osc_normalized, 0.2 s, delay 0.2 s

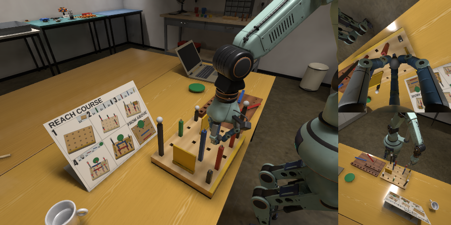R 303 398 958, -1 0 -100, 88 47 -1, 18, tips 0 -16 146, 14 9 146, -15 8 146. Base. Camera 182 848 1373, 47 -67 -58, -82 -57 -1

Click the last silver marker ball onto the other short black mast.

[-0.004, 0.032, -0.184, 0.000, 0.000, 0.000, 0.96, 0.000, 0.000, 0.000, 0.000, 0.000, 0.000, 0.000, 0.000, 0.000, 0.000, 0.000, 0.000]
